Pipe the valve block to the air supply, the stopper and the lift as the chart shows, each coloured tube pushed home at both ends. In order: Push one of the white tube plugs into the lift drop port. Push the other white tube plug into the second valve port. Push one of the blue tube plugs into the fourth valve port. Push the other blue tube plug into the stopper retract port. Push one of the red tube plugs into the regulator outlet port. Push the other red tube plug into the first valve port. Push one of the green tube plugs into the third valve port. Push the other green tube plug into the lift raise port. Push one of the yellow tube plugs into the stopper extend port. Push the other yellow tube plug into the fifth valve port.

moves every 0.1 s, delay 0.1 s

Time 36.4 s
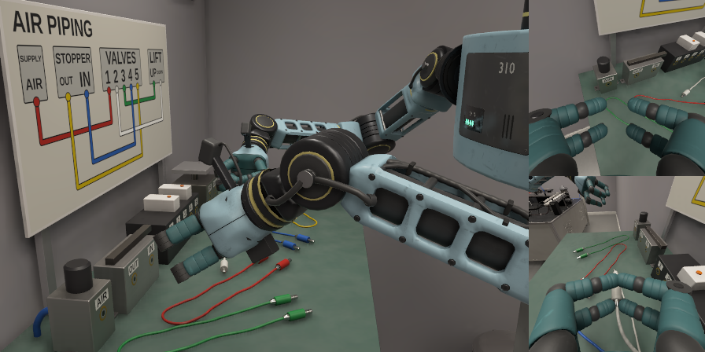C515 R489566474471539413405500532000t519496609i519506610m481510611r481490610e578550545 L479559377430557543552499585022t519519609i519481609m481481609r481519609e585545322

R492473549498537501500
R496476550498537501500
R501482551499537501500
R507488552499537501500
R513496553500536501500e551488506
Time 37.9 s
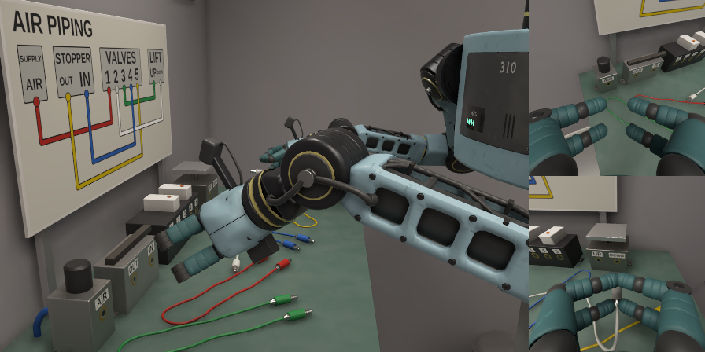C515 R500574536409540509510500599000t519496609i519506610m481510611r481490610e625564528 L479559377430557543552500585022t519519609i519481609m481481609r481519609e585545322

R459527492500511499500
R462521492
R469515496
R478510498
R486507500
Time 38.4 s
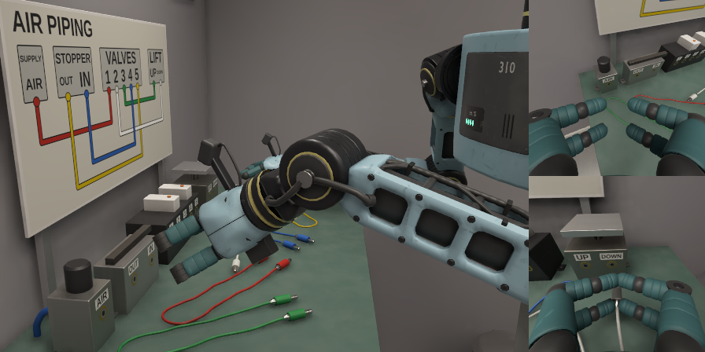C515 R486582534410540518520500598000t519496609i519506610m481510611r481490610e611573520 L479559377430557543552500585022t519519609i519481609m481481609r481519609e585545322

hold
hold
hold
hold
R497500499500501500500
R494500498
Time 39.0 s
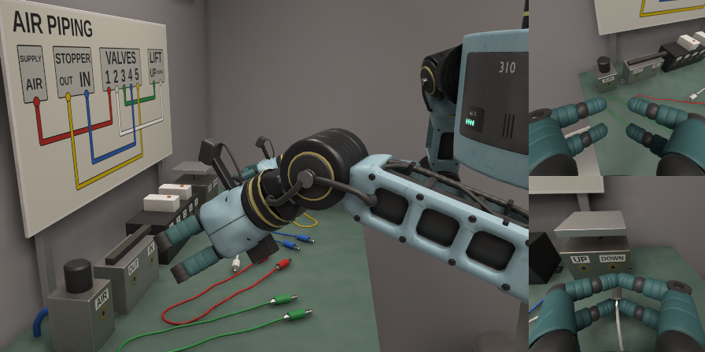C515 R484583534410541518520500598000t519496609i519506610m481510611r481490610e609574519 L479559377430557543552500585022t519519609i519481609m481481609r481519609e585545322

R492500498500502500500
R492500498
R492500499
R493499500
R493500501
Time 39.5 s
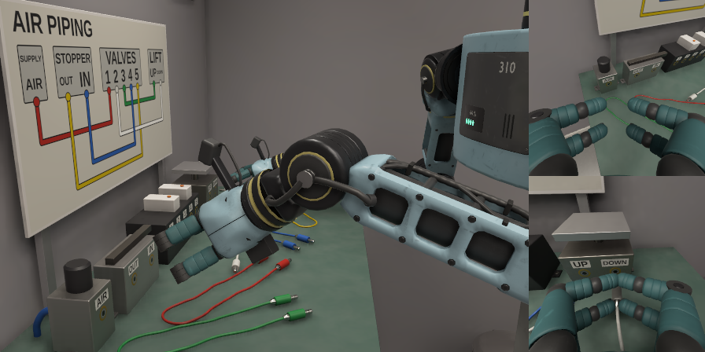C515 R481583533411541520522500598000t519496609i519506610m481510611r481490610e605575517 L479559377430557543552499585022t519519609i519481609m481481609r481519609e585545322

R494499501e492499504
R494499501
R495499501
R496500501
R497500501
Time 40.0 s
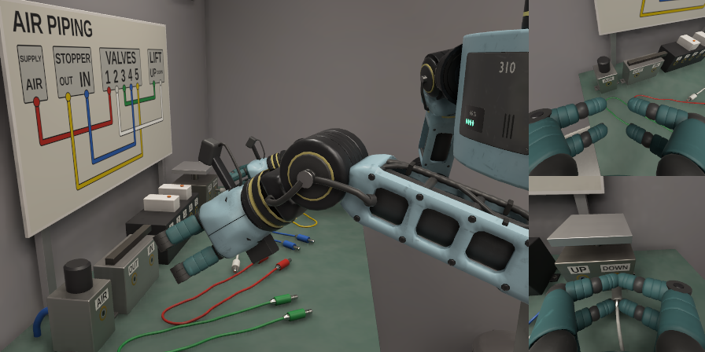C515 R478583534411541520522500598000t519496609i519506610m481510611r481490610e602575518 L479559377430557543552499585022t519519609i519481609m481481609r481519609e585545322

Rm500485488
hold
hold
R498499501t500510491i500484485m500483485r500516486
R497499501t500513488i500480480m500480480r500520481
R495499501i500480479m500479479r500521480
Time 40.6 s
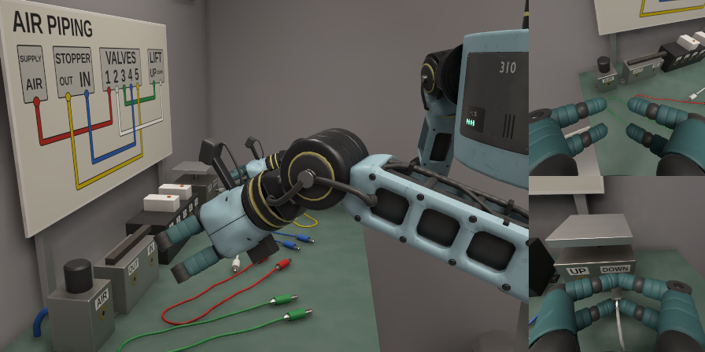C515 R477583534411541520522500598000t519497609i519506610m481510611r481491610e602575519 L479559377430557543552499585022t519519609i519481609m481481609r481519609e585545322

R493499501
R491499502
R491500502i500480480
R490500502
R489500502
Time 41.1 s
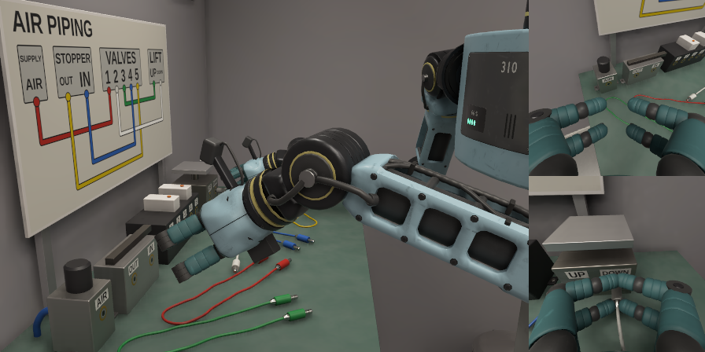C515 R476583534411541520522500598000t519497609i519506610m481510611r481491610e599575519 L480559377430557543552500585022t519519609i519481609m481481609r481519609e585545322

R489501502
hold
R497501501
R501500500
R503499500
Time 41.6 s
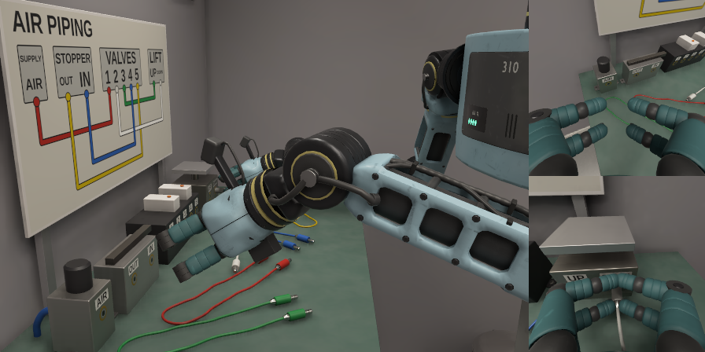C515 R475583534411541520522500598000t519497609i519506610m481510610r481491610e598575519 L479559377430557543552500585022t519519609i519481609m481481609r481519609e585545322

R504499500
hold
R504499499
hold
hold
hold
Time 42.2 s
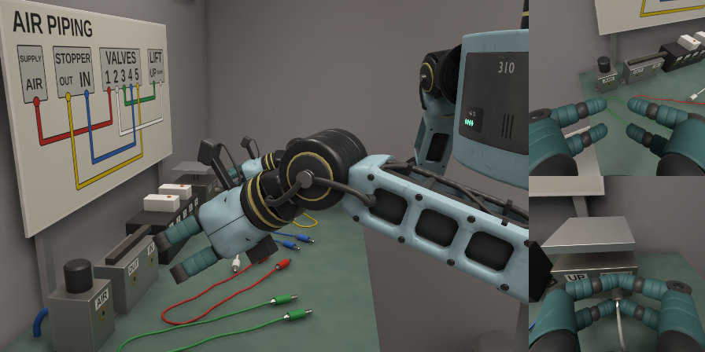C515 R475583534411541520522500598000t519497609i519506610m481510611r481491610e599575518 L479559377430557543552499585022t519519609i519481609m481481609r481519609e585545322

R501499500t500510490i500482482m500481481r500518482
R500499500t500500495i500493491m500491489r500508490
Rt500489500i500507498m500504497r500495497
R500499501t500488501i500513500m500509499r500490499
Rt500488502m500510499r500489500
R502498500m500508500r500492501
R510491497500497500500m500503500r500497500
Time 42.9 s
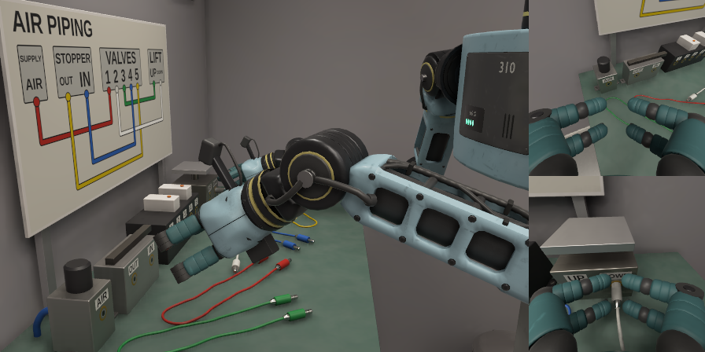C515 R475583535411541520522500598017t519483609i519516609m481518609r481482609e599575518 L479559377430557543552500585022t519519609i519481609m481481609r481519609e585545322

R519482493500492500500
R524475482500484499500
R524473470500476498500e522470549
R519477456500469496500
R513483447500464495500
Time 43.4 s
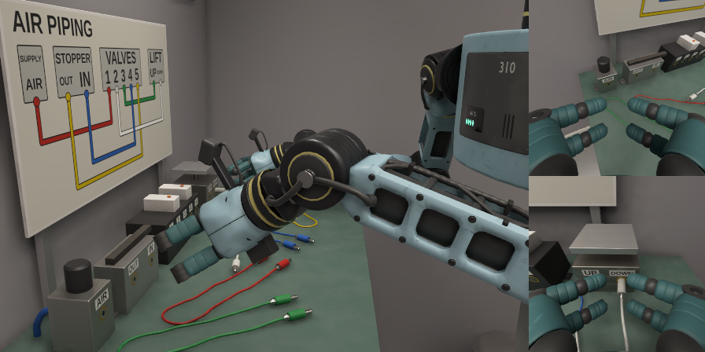C515 R481576529409542506506499600021t519481609i519519609m481519609r481481609e607568530 L479559377430557543552499585022t519519609i519481609m481481609r481519609e585545322

R508490440500462494500
R505494437501461494500
R504496436501460494500
R504498436501460495500
R504500438501460496500
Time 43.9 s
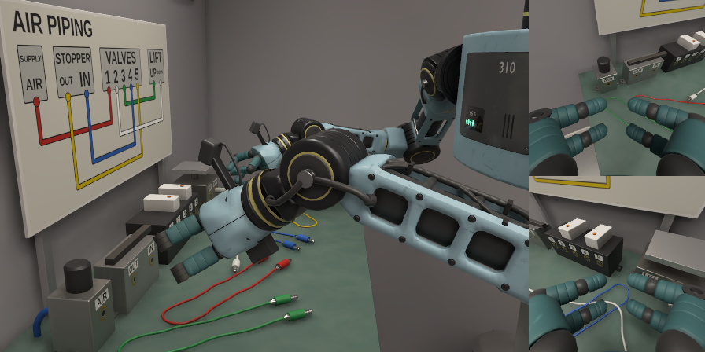C515 R484573505420548464459499591021t519481609i519519609m481519609r481481609e599552548 L479559377430557543552500585022t519519609i519481609m481481609r481519609e585545322

R505501439501460498500
R505502439500460499500
R505502439498460501500
R506503438497460502500
R506504438495459502500
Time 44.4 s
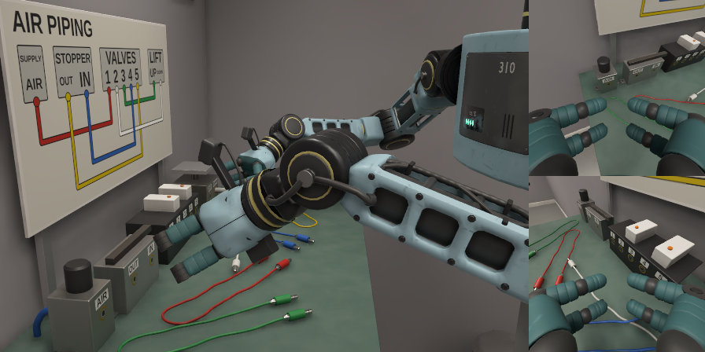C515 R485574481449551431420500560021t519481609i519519609m481519609r481481609e583551546 L479559377430557543552500585022t519519609i519481609m481481609r481519609e585545322

R506505438495459502500
R506506439494460502500
R506509443494462502500
R507512447494464501500
R507516454496468500500
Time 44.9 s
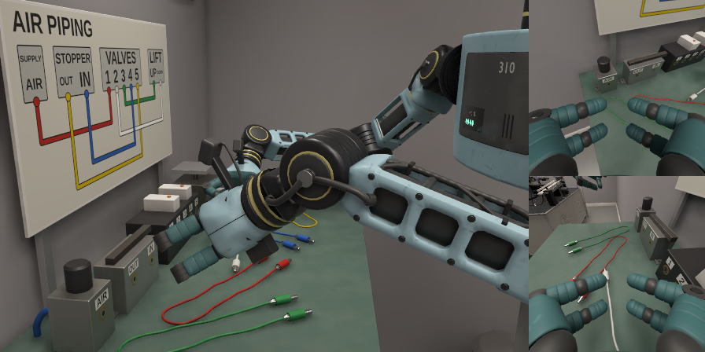C515 R488577458489544411401501512021t519481609i519519609m481519609r481481609e565558529 L479559377430557543552500585022t519519609i519481609m481481609r481519609e585545322

R507518461497472500500
R507520472498479500500
R506519481499485500500
R505515490500491500500
R503509495
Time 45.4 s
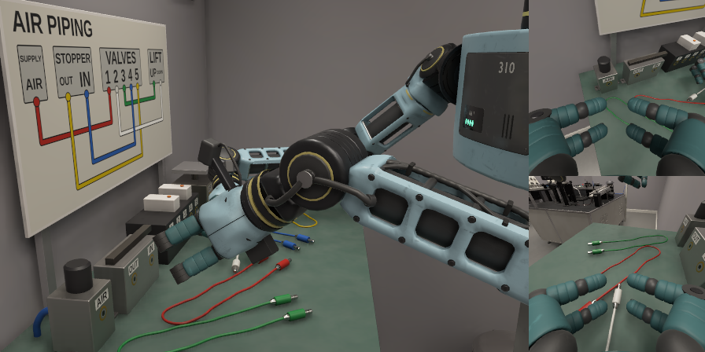C515 R490585446519540410402501480021t519481609i519519609m481519609r481481609e554557515 L479559377430557543552499585022t519519609i519481609m481481609r481519609e585545322

hold
hold
hold
hold
R502506503500498501500t500501499i500497498m500498499r500502499
R502513505500497501500t500506496i500491494m500491495r500509495
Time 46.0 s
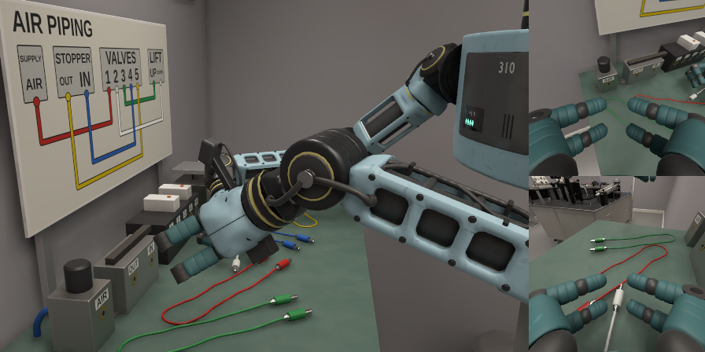C515 R491586445521541411403501477021t519481609i519519609m481519609r481481609e553557514 L479559377430557543552499585022t519519609i519481609m481481609r481519609e585545322

R503518503t500502499i500497498m500497499r500503499
R503518499500498500500t500506497i500491495m500491495r500509495
R504514495t500500501i500499501m500499501r500501501
R504509493t500504498i500494497m500493497r500507497
Rt500498503i500505504m500504504r500496504
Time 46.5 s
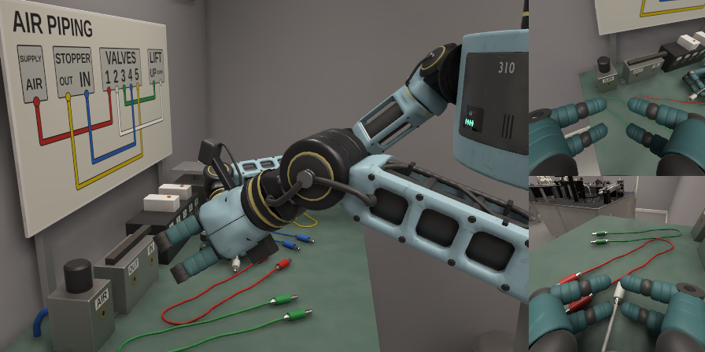C515 R491592445524541412403500474008t519486606i519511605m481512606r481488605e552558511 L479559377430557543552499585022t519519609i519481609m481481609r481519609e585545322

hold
hold
Rm500505503r500496503
Ri500501501m500505503
Rm500505503r500496503
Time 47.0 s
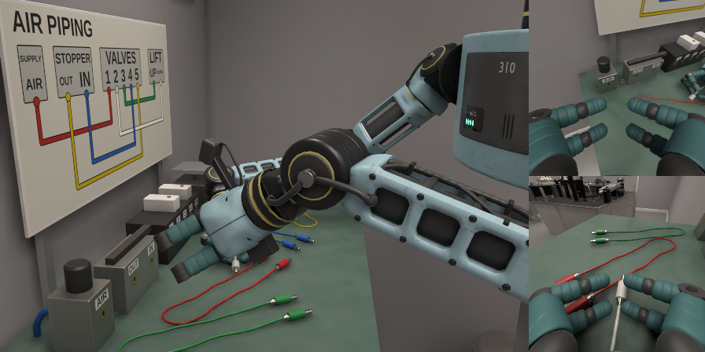C515 R492593444524541412403500474014t519485609i519515609m481513607r481487608e552558511 L479559377430557543552499585022t519519609i519481609m481481609r481519609e585545322

Rm500505503
Rm500504503r500496503
R501501499m500504503r500496503
Rm500504503r500496503
Rm500504503
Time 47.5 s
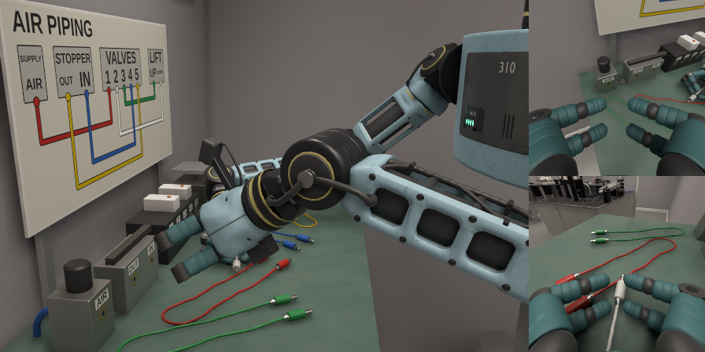C515 R492593444523541412403500474015t519485609i519516609m481515608r481485609e552558511 L479559377430557543552499585022t519519609i519481609m481481609r481519609e585545322

Rt500505500i500495500m500497501r500503501
R501500499m500496501r500504501
Rt500505500i500495500m500495500r500505500
Rt500505500i500495500m500495500r500505500
Rt500505500i500495500m500495500r500505500
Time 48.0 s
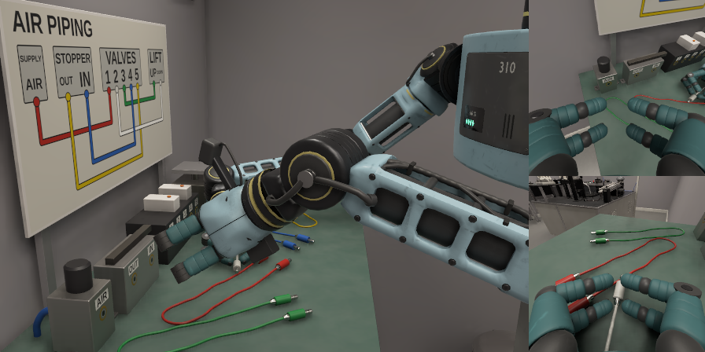C515 R492593444524541412403500474005t519490609i519511609m481512609r481488609e552558511 L479559377430557543552499585022t519519609i519481609m481481609r481519609e585545322

Rt500505500i500495500m500495500r500505500
Rt500505500i500495500m500495500r500505500
Rt500505500i500495500m500500499r500501500
Rt500505499i500494499m500500499r500500499
Ri500493499
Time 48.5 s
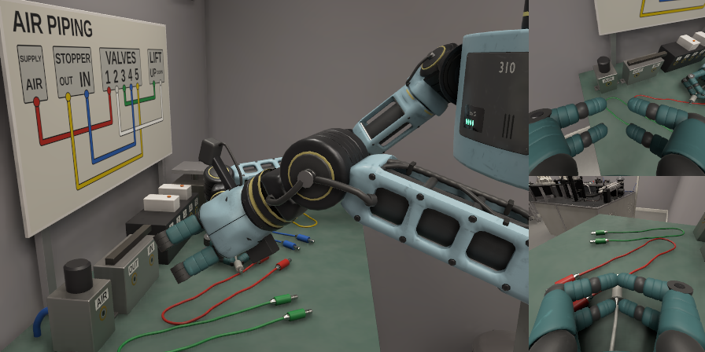C515 R492593444524541412403500474000t519495611i519507611m481510610r481491610e552558511 L479559377430557543552500585022t519519609i519481609m481481609r481519609e585545322

Rt500503497i500495496m500496498r500504498
Rt500504496i500493494m500494497r500506497
hold
hold
Ri500494495
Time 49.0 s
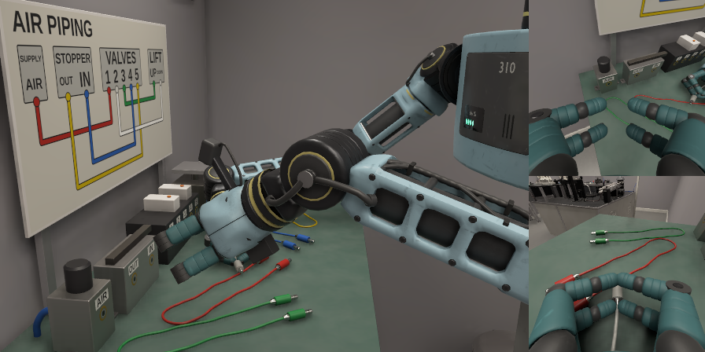C515 R492593443524541412403500474000t519495611i519506611m481508609r481492609e552558511 L479559377430557543552499585022t519519609i519481609m481481609r481519609e585545322

hold
hold
hold
R501499501t500503497i500495496m500497498r500504497
R501497501t500497498i500500497m500501499r500500499
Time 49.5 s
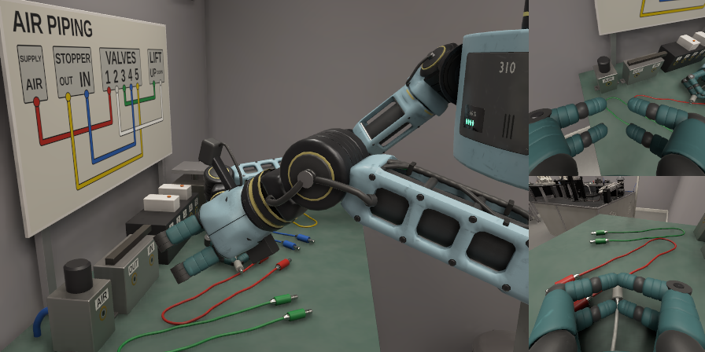C515 R492593443524541412403500474000t519496610i519507611m481508609r481492609e552558511 L479559377430557543552499585022t519519609i519481609m481481609r481519609e585545322

Rt500491499i500506498m500505500r500495500
Rt500490499i500508499m500507500r500493500
R502498500m500507500r500493500
Rm500504500r500496500
Ri500502500
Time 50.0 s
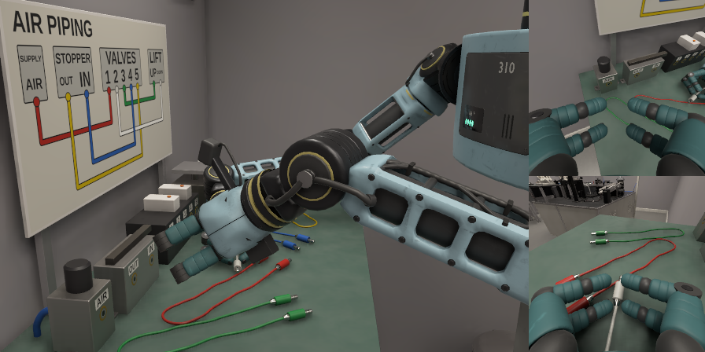C515 R492592444524541412403500474012t519485609i519514609m481515609r481485609e552558511 L479559377430557543552499585022t519519609i519481609m481481609r481519609e585545322

hold
Rt500505500i500495500m500495500r500505500
hold
Rt500505500i500495500m500495500r500505500
Rt500505500i500495500m500495500r500505500
Rt500505500i500495500m500495500r500505500
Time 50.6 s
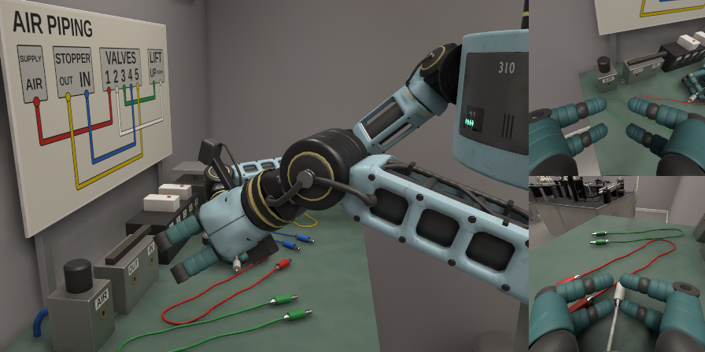C515 R492592443524541412403500474004t519490609i519510609m481511609r481489609e552558511 L479559377430557543552499585022t519519609i519481609m481481609r481519609e585545322

Rt500505500i500495500m500495500r500505500
Rt500505500i500495499m500501500r500506499
Rt500505500i500494499r500501499
Rt500506499i500494499m500501499
Rt500501498i500498498m500498499r500502498
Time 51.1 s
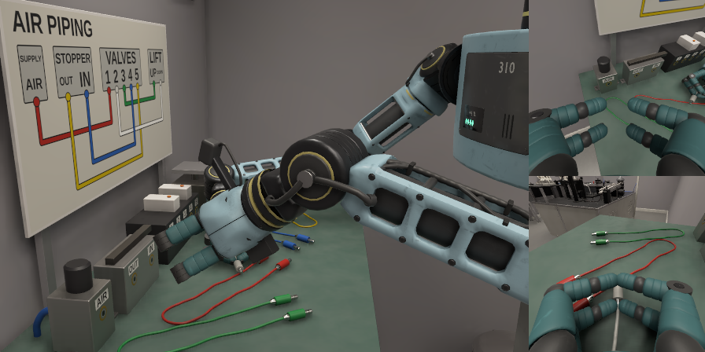C515 R492592444524541412403500474000t519495611i519507611m481510610r481493610e552558511 L479559377430557543552499585022t519519609i519481609m481481609r481519609e585545322

Rt500504496i500494494m500494497r500507496
Ri500493494m500494497
hold
hold
hold
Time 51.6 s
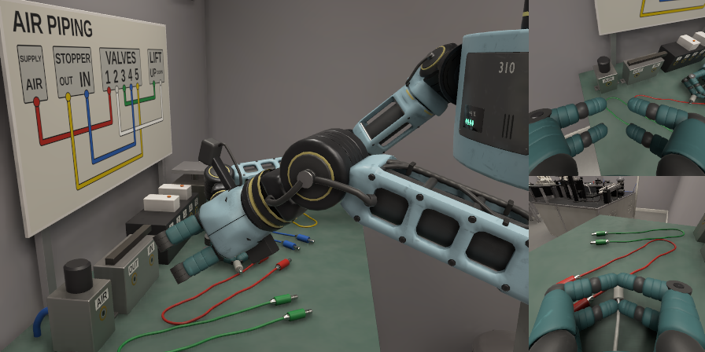C515 R492592444524541412403500474000t519495610i519506611m481509609r481494610e552558511 L479559377430557543552499585022t519519609i519481609m481481609r481519609e585545322

hold
Rt500502498i500495496m500496498r500504497
Rt500496499i500502498m500502499r500497498
Rt500489499i500510498m500508500r500490499
Rt500489499i500512499m500510500r500488499
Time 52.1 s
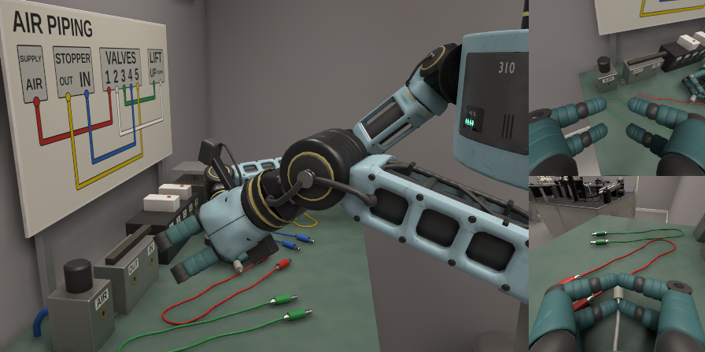C515 R492592444524541412403500474000t519493609i519507610m481510609r481492609e552558511 L479559377430557543552499585022t519519609i519481609m481481609r481519609e585545322

Rt500490500m500509500r500489500
Rm500505500r500494500
Rm500502500
hold
hold
hold
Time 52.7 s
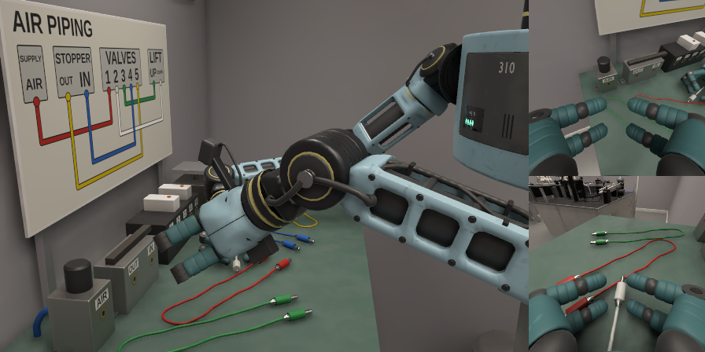C515 R492592443524541412403500474021t519481609i519519609m481519609r481481609e552558511 L479559377430557543552499585022t519519609i519481609m481481609r481519609e585545322

R501501499500498500500
R502502498500496500500
R502502497500495500500
R502502497500495501500
hold
hold
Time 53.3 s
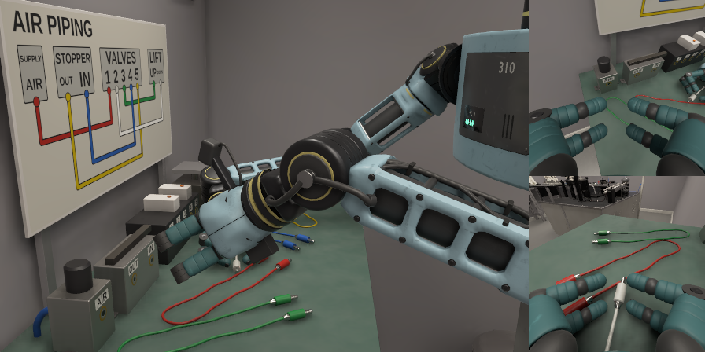C515 R492593443528541413405500469021t519481609i519519609m481519609r481481609e550556509 L479559377430557543552499585022t519519609i519481609m481481609r481519609e585545322

hold
hold
R501500500t500505500i500495500m500496501r500504501
hold
R501499500t500505500i500495500m500495500r500505500
Rt500505500i500495500m500495500r500505500
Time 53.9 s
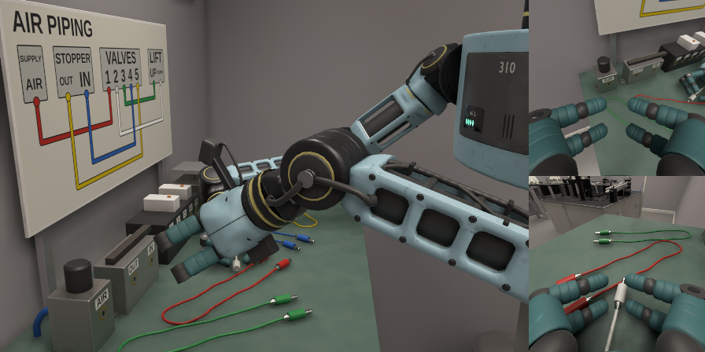C515 R492593443529541413405500469014t519485609i519515609m481516609r481483609e550556508 L479559377430557543552499585022t519519609i519481609m481481609r481519609e585545322

Rt500505500i500495500m500495500r500505500
Rt500505500i500495500m500495500r500505500
Rt500505500i500495500m500495500r500505500
Rt500505500i500495500m500495500r500505500
Rt500505500i500495500m500500499r500505500
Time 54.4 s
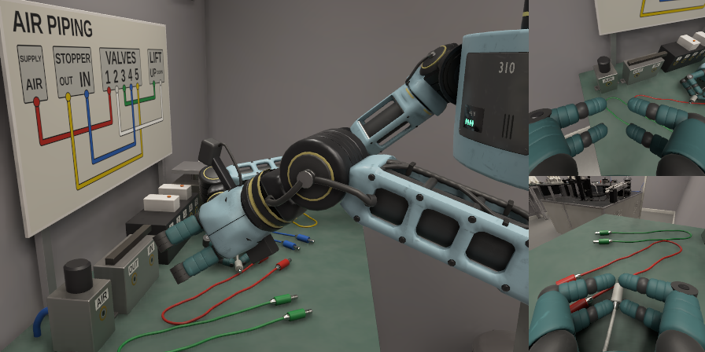C515 R492593443529541413405500469000t519493609i519508609m481510609r481489610e550556508 L479559377430557543552499585022t519519609i519481609m481481609r481519609e585545322

Rt500505500i500495500m500501500r500501499
Rt500506499i500494499m500501499
Rt500505499i500493499
Rt500503498i500496497m500497499r500504498
Rt500504495i500493493m500494497r500507496
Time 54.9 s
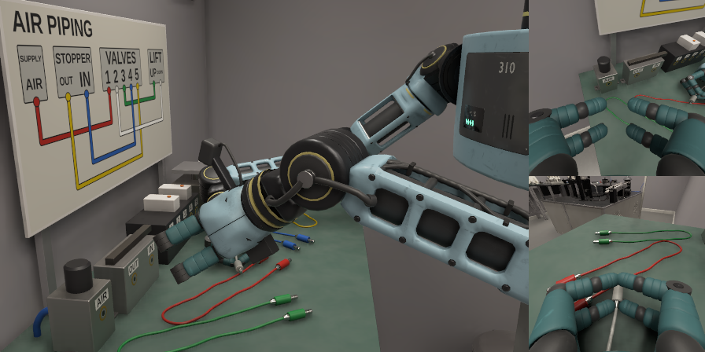C515 R492593443528541413405500469000t519496612i519507613m481510609r481490610e550556508 L479559377430557543552499585022t519519609i519481609m481481609r481519609e585545322

Ri500493493
Rt500505496i500492494r500507496
R500499502t500505496i500492494m500493496r500508495
R499499506i500491494
R498498511t500506496i500491493m500492495r500509494
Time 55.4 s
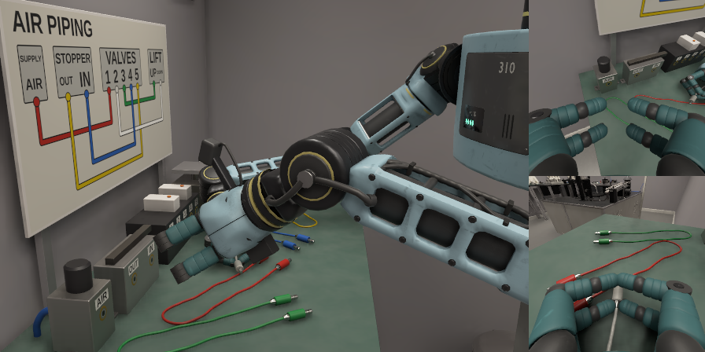C515 R492593443528541413405500469000t519496610i519506611m481510610r481491610e550556508 L479559377430557543552499585022t519519609i519481609m481481609r481519609e585545322

R497497515t500506495i500490493m500491494
R497493514500502500500t500507495i500490492r500510493
R497486510500504500500i500489492m500490493r500511492
R498478505500510500500i500489491
R498470503499516500500t500508494i500488491m500489492r500512491
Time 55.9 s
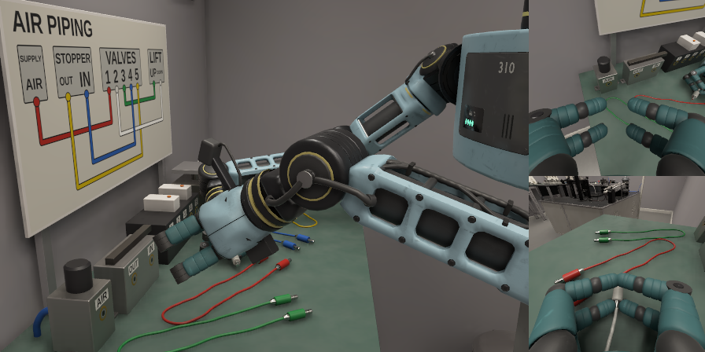C515 R490589447525541412404500472000t519496610i519506610m481510610r481491610e551556512 L479559377430557543552499585022t519519609i519481609m481481609r481519609e585545322

R497467503498523500500i500488490m500488491
R497467504497529500500i500487490r500513490
R496470505496533500500t500508493i500486489m500487490r500513489e539511536
R496473505496536500500t500509493i500486488r500514489
R495476506495537500500m500486489r500514488
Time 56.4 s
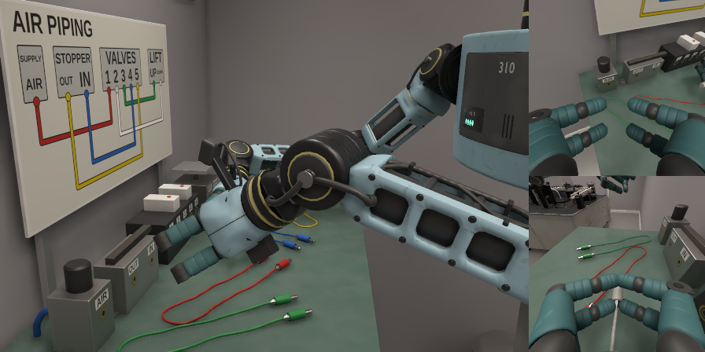C515 R488578448492540409400500508000t519496609i519506610m481510610r481491610e564560525 L479559377430557543552499585022t519519609i519481609m481481609r481519609e585545322

R495480506495537501500
R495484507496537501500
R496488507497538502500
R496492507498537502500e530508507
R497495506498537502500e532521488
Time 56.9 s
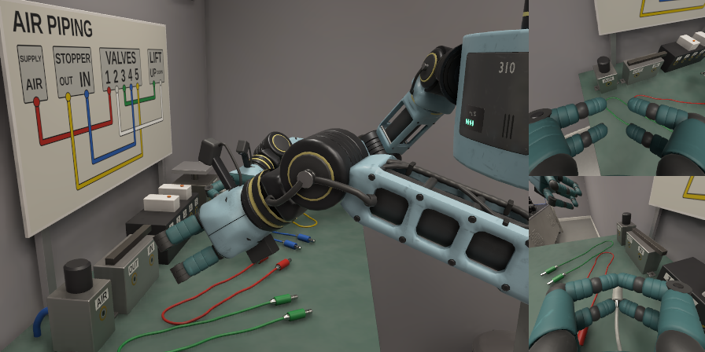C515 R484573451449537422416500555000t519496609i519506610m481510610r481491610e577562534 L479559377430557543552499585022t519519609i519481609m481481609r481519609e585545322

R496499506499537501500
R495504507500538500500
R494509510501539499500
R494513512501540498500
R493516512501540497500
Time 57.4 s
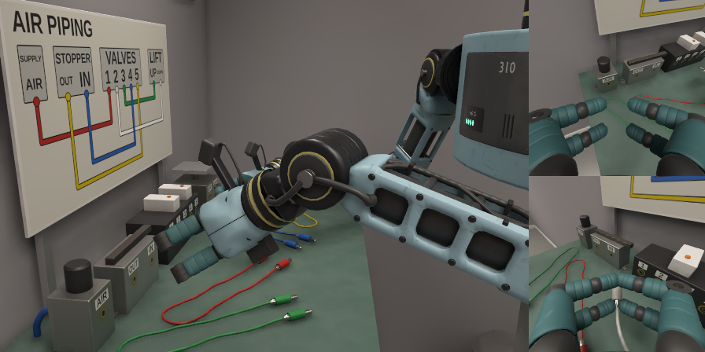C515 R481575454419537454450500587000t519496609i519506610m481510610r481491610e590575516 L479559377430557543552499585022t519519609i519481609m481481609r481519609e585545322

R492517512501538497500
R490517511502535497500e518509417
R488516510502531497500e508502427
R486515507501525497500
R484513505501520498500
